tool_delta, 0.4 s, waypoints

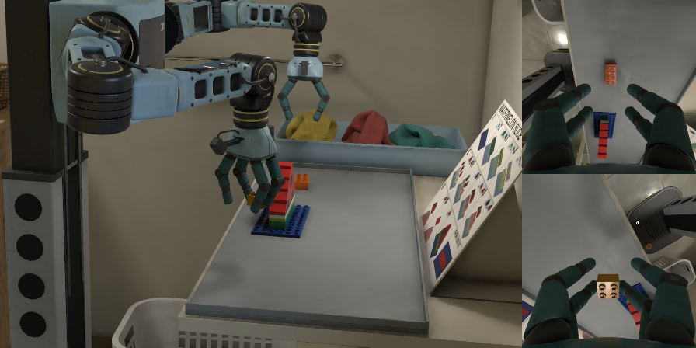R -5 435 1453, 3 100 5, -75 -1 67, 46, tips 19 -25 131, 19 37 131, -19 19 131, -19 -22 131. L 108 386 1983, -2 99 -14, 100 0 -9, 48, tips 19 32 131, 19 -32 131, -19 -32 131, -19 32 131. Base. Camera 559, 1 26 97, 100 -3 0

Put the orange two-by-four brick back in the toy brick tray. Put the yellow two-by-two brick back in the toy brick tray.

R582478525502503561499t500500500i500499500m500459473r500542474 L500500500500500500501t500500500i500500500m500500500r500500500 B500500500
